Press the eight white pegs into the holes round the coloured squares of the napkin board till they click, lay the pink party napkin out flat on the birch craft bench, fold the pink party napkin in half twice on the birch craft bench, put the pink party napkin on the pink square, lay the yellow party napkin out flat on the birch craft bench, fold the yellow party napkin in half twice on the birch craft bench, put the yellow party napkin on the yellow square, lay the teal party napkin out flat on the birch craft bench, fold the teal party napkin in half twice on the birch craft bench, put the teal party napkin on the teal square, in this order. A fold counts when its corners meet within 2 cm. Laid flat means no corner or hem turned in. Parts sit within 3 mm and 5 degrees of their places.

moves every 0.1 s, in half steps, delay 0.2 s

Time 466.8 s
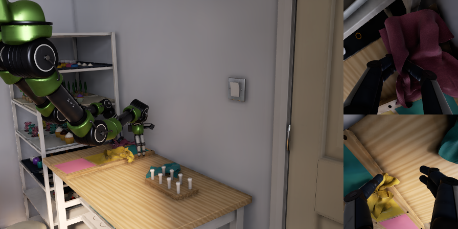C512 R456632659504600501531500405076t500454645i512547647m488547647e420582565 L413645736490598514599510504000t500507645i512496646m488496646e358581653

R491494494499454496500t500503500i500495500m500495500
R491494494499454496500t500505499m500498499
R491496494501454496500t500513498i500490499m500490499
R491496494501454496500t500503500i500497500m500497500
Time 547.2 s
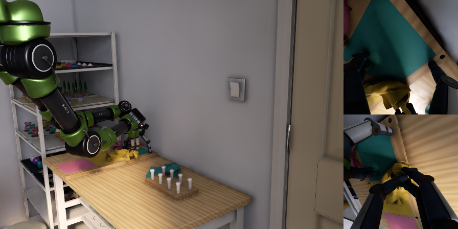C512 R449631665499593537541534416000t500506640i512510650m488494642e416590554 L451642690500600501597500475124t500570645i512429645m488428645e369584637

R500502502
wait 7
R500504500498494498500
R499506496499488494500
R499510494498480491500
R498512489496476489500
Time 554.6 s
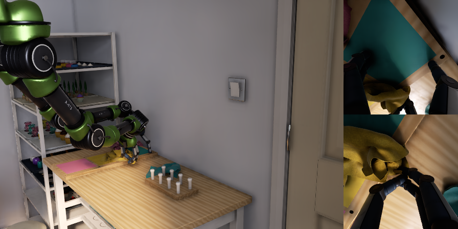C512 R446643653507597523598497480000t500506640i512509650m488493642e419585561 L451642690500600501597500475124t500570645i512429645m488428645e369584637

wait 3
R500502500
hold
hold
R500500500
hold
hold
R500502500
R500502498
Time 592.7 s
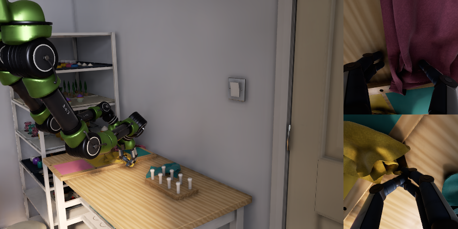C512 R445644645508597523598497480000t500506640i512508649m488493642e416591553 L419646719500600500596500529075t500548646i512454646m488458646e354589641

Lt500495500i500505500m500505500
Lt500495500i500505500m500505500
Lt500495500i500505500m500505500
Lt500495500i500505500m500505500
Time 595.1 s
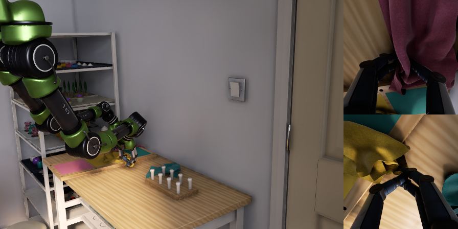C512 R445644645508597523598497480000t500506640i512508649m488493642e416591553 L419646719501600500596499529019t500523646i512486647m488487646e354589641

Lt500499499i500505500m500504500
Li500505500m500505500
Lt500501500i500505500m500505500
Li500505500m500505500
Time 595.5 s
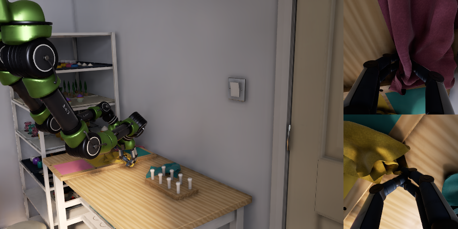C512 R445644645508597523598497480000t500506640i512508649m488493642e416591553 L419646719501600500596499529011t500520645i512491647m488491646e354589641

Li500505500m500505500
Li500505500m500505500
Lt500493498i500505498m500504498
Lt500480492i500514493m500513493
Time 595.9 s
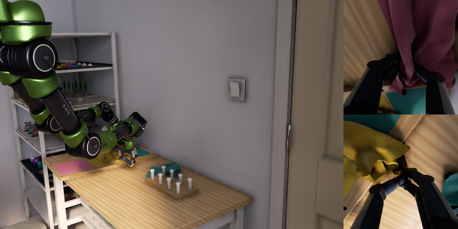C512 R445644645508597523598497480000t500506640i512508649m488493642e416591553 L419646719500600500596500529007t500521645i512496647m488497647e354589641

Lt500469484i500521486m500521486
L498502498t500470483i500521486m500522486
hold
hold
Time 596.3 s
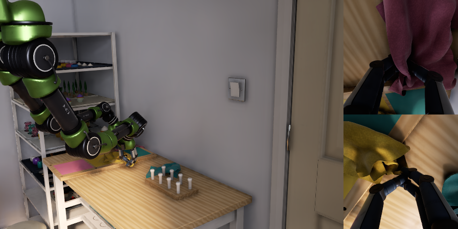C512 R445644645508597523598497480000t500506640i512508649m488493642e416591553 L419646719500600500596500529000t500514643i512502644m488502644e354589641

hold
L498502498
hold
Lt500473485
hold
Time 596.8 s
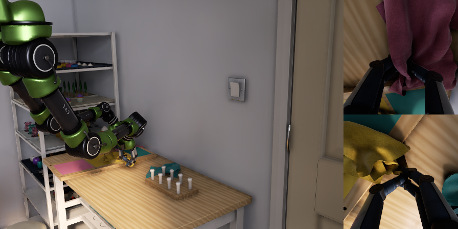C512 R445644645508597523598497480000t500506640i512508649m488493642e416591553 L419647719500600500596500529000t500513643i512502644m488502644e354589641

hold
hold
hold
hold
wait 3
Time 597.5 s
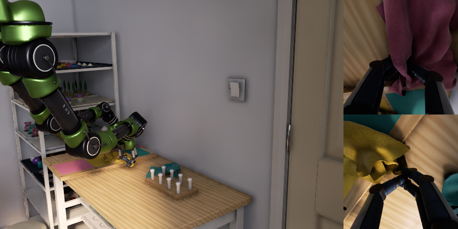C512 R445644645508597523598497480000t500506640i512508649m488493642e416591553 L419647719500600500596500529000t500513643i512502644m488502644e354589641

hold
hold
hold
hold
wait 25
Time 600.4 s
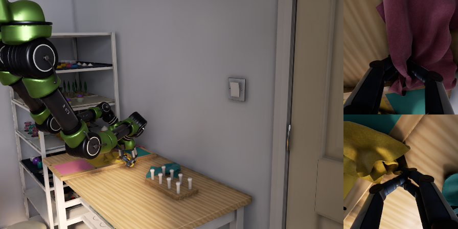C512 R445644645508597523598497480000t500506640i512508649m488493642e416591553 L419647719500600500596500529000t500513643i512502644m488502644e354589641

R504498501498496498500 L498502500
R507498505499494496500 L498500500
R509498508497490495500 L498500502
R509500508497490493500 L497498504
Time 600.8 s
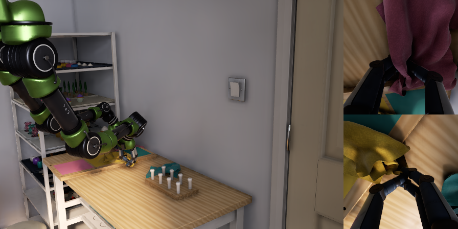C512 R446644645508597522598496481000t500506640i512508649m488493642e416591553 L419647719500600500596500529000t500513643i512502644m488502644e354589641

R511498508497490493500 L495498503
R511498508497490493500 L495496503
R509498508497490493500
R509500506497490493500 L498496502
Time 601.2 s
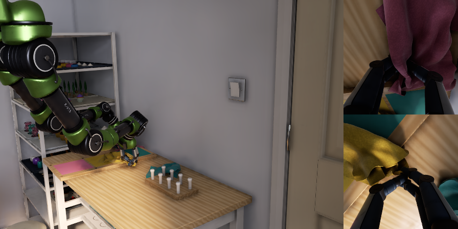C512 R447644647510597521599493487000t500506640i512508649m488493642e417589556 L419647720500600500596500529000t500513643i512502644m488502644e354589642

R511498506497490493500 L498496502
R511498506497490495500 L497496504
R509498506497490495500 L497496504
R511498506497490493500 L497496504
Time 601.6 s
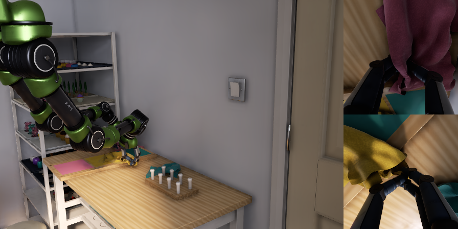C512 R449644648512597520599489493000t500506640i512508649m488493642e418587559 L418646720500600500596500529000t500513643i512502644m488502644e354589642

R511500508497490493500 L497498504
R509500508497490493500 L497498504
R509498508497490495500 L497498504500502500500
R509498506497492495500 L497498505
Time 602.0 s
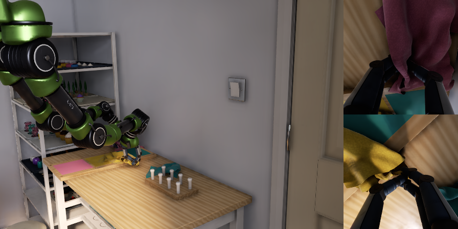C512 R451644650514597519599486499000t500506640i512508649m488493642e420585562 L418646721500600500596500529000t500513643i512502644m488502644e354588643

R511498506497492495500 L499498506
R511498506497492495500 L499496506500502500500
R511498506497490495500 L499496506
R511500506497490495500 L497496505500502500500
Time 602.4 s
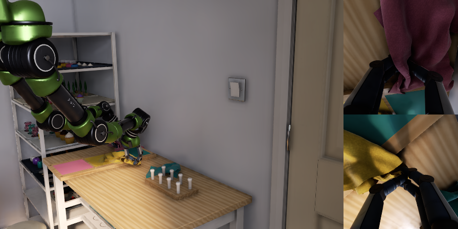C512 R453644651516597518598483504000t500506640i512508649m488493642e421582565 L418646722500600500596500528000t500513643i512502644m488502644e355588644

R513498509497490495500 L497498505
R511500508497490495500 L497498505
R511498508497490495500 L497498505500502500500
R511498508495492493500 L496498507
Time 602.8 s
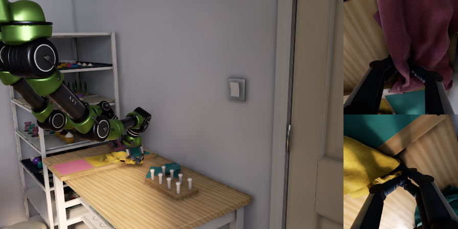C512 R455644653518597517598480510000t500506640i512508649m488493642e422579568 L418646723500600499596500527000t500513643i512502644m488502644e355587645

R511498508497492493500
R511498508497492495500 L499498506502502500500
R507500504496492497500
L499498504
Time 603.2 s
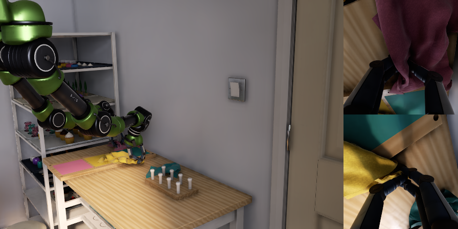C512 R457644655520597516596477516000t500506640i512508649m488493642e423575571 L418646724500600499597500526000t500513643i512502644m488502644e355586646

hold
hold
R500498498 L498496502
hold
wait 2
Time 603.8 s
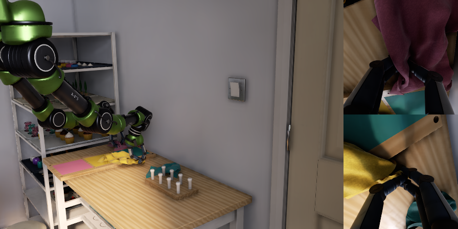C512 R458645655520597515595477519000t500506640i512508649m488493642e424573574 L418646724500600500597500525000t500513643i512502644m488502644e355586646

hold
hold
hold
hold
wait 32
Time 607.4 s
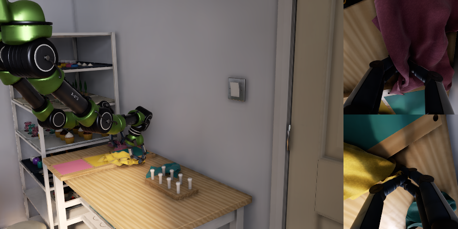C512 R458645655520597515595477519000t500506640i512508649m488493642e424573574 L418646725500600500597500525000t500513643i512502644m488502644e355586646

hold
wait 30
L497496504
L495496507
L492496511
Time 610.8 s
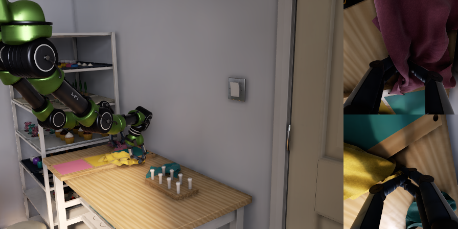C512 R458645655520597515595477519000t500506640i512508649m488493642e424573574 L418646725500600500597500525000t500513643i512502644m488502644e355586646

L492494511
L491494513
L491494513
L491496513
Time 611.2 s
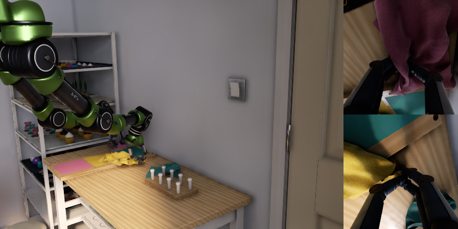C512 R458645655520597515595477519000t500506640i512508649m488493642e424573574 L417646726500600500597500525000t500513643i512502644m488502644e355586647

L491496513
L491496513
L491496513
hold
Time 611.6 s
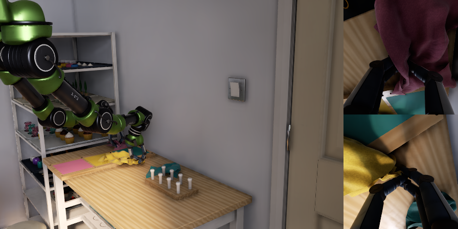C512 R458645656520597515595477519000t500506640i512508649m488493642e424573574 L416646728500600500597500525000t500513643i512502644m488502644e355585648

hold
hold
hold
hold
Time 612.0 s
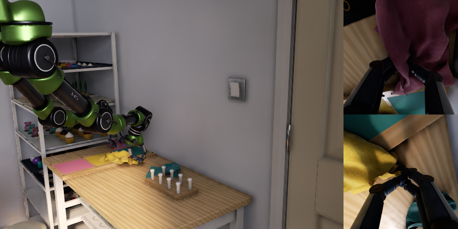C512 R457645656520597515595477519000t500506640i512508649m488493642e424573574 L415646729500600500597500525000t500513643i512502644m488502644e355584649

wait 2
R503498495
R504498493
R504498491
R506498489500502498500i500467480
R507500487
hold
R506500489
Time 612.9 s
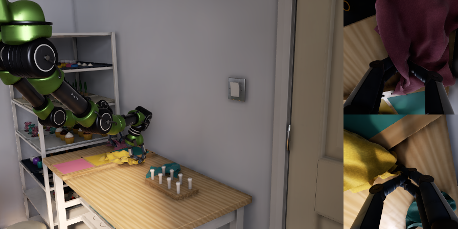C512 R458644655520597516595477519000t500506640i512508649m488493642e424573573 L415646729500600499597500525000t500513643i512502644m488502644e355584649

hold
hold
hold
hold
hold
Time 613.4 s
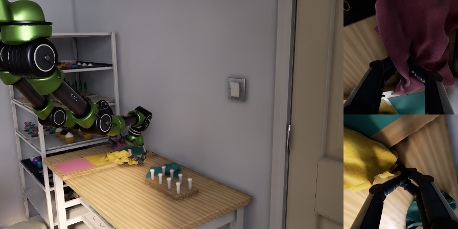C512 R458644655521597516595477519000t500506640i512508649m488493642e424574572 L415646729500600499597500525000t500513643i512502644m488502644e355584649

hold
R508500491
R508500489
R509500487
R509500487
R511498486
R511498486
hold
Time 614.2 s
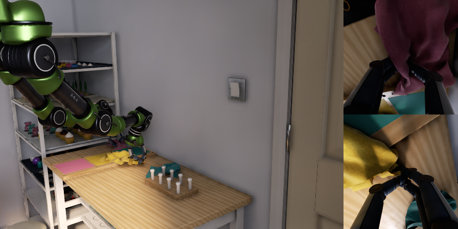C512 R458645654520597516595477519000t500506640i512508649m488493642e424575572 L415646729500600499597500525000t500513643i512502644m488502644e355584649

hold
hold
hold
hold
hold
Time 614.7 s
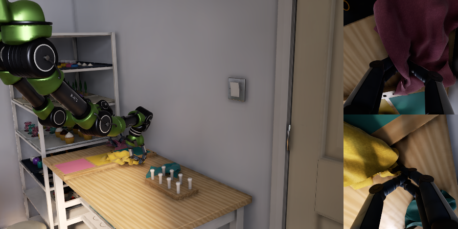C512 R458644654520597516595477519000t500506640i512507649m488493642e424575571 L415646729500600499597500525000t500513643i512502644m488502644e355584649

R508500489
R509500485
hold
R511500484
R511502484
R511502484
hold
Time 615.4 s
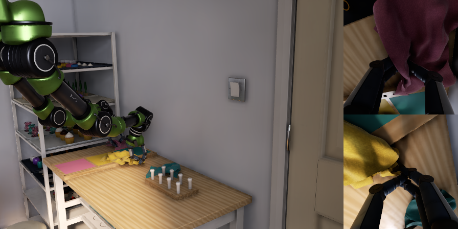C512 R459644653520597517595477520000t500506640i512507649m488493642e424576571 L415646729500600499597500525000t500513643i512502644m488502644e355584649

hold
hold
hold
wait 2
R509500485
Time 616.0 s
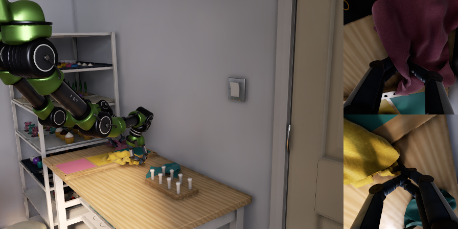C512 R459644653520596517595477520000t500506640i512507649m488493642e424576570 L415646729500600499597500525000t500513643i512502644m488502644e355584649

R509500484
R510500482
R512500482
R512500482
hold
R509500484
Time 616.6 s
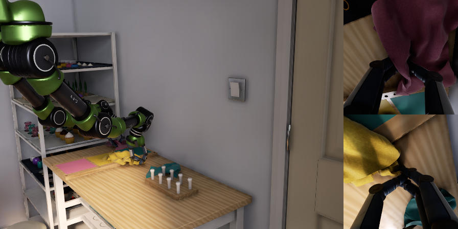C512 R459644652520596517595477520000t500506640i512507649m488493642e424577570 L415646728500600499597500525000t500513643i512502644m488502644e355584649

hold
hold
hold
hold
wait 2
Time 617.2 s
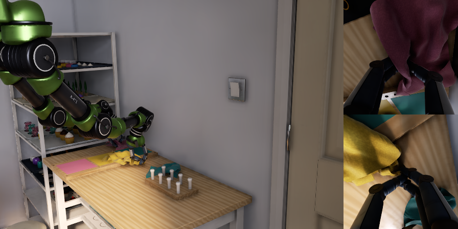C512 R460644651520596517595477520000t500506640i512507649m488493642e424577569 L415646728500600499597500525000t500513643i512502644m488502644e355584649

R511500486
R511500484
R512500482
hold
R512502482
R512502482
hold
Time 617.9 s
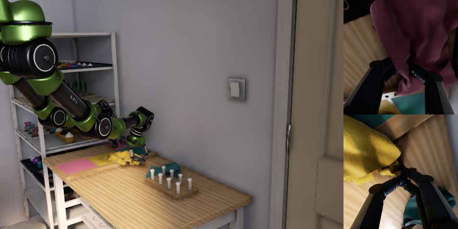C512 R460644651520596517595477520000t500506640i512507649m488493642e424577569 L415646728500600499597500525000t500513643i512502644m488502644e355584649

hold
hold
hold
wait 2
R509502484
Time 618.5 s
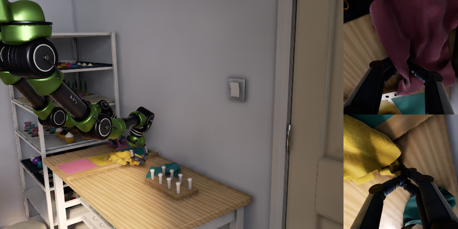C512 R460644651520596517595477520000t500506640i512507649m488493642e424578569 L415646728500600499597500524000t500513643i512502644m488502644e355584649

R512500482
hold
R512502480
R512502480
R512502480
R512502480
hold
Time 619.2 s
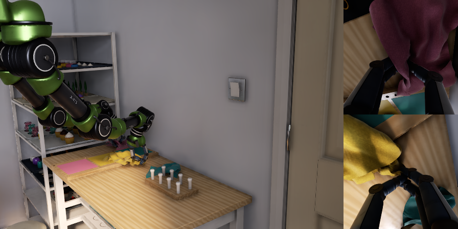C512 R460644650520596518595477520000t500505640i512507649m488493642e424578568 L416646728500600499597500524000t500513643i512502644m488502644e355584649

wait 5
R510502482
R510502480
hold
R513502478
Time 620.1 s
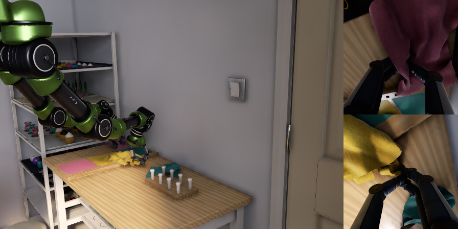C512 R461644650520596518595477520000t500505640i512507649m488493642e424578568 L416646728500600499597500524000t500513643i512502644m488502644e355584649

R514502478
R514502478
hold
hold
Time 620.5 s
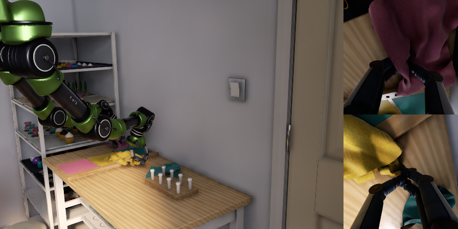C512 R461644650520596518595477520000t500505640i512507649m488493641e424578567 L416646728500600499597500524000t500513643i512502644m488502644e355584649

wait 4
R513504478
hold
R513502476
hold
R513502476
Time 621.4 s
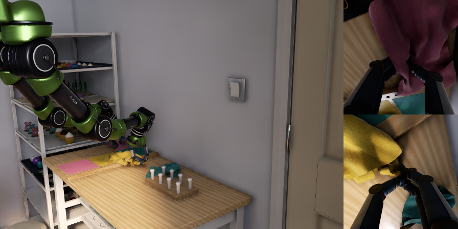C512 R461644649520596518595477520000t500505640i512506649m488493641e424579567 L416646728501600499597500524000t500513643i512502644m488502644e355584649

R513502476
R513504476
hold
hold
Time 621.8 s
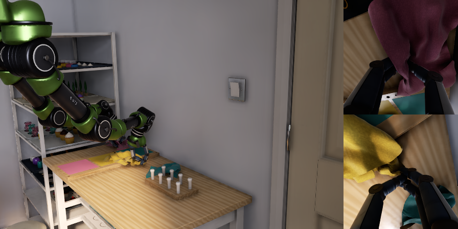C512 R461644649520596518595477520000t500505640i512506649m488493641e424579567 L416646728501600499597500524000t500513643i512502644m488502644e355585649

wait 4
R513502476
hold
R515502474
hold
R515504474
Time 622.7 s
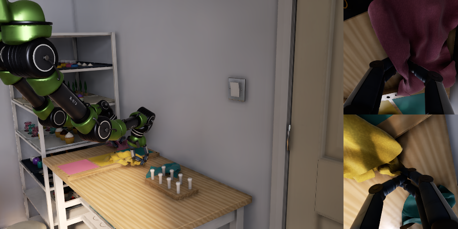C512 R461644649520596518595477520000t500505640i512506649m488493641e424579566 L416646727501600499597500524000t500513643i512502644m488502644e355585649

R515504474
hold
R513502474
hold
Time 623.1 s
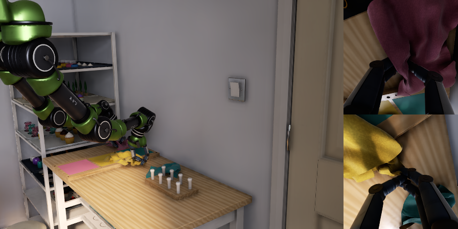C512 R462644648520596519595477520000t500505640i512506649m488492641e424579566 L416646727501600499597500524000t500513643i512502644m488502644e355585649

hold
hold
hold
hold
hold
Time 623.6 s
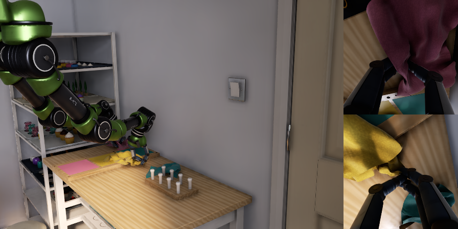C512 R462643648520596519595477520000t500505640i512505648m488492641e424580566 L416646727501600499597500524000t500513643i512502644m488502644e355585649

R513506476
R513504474
R513504474
R513504474
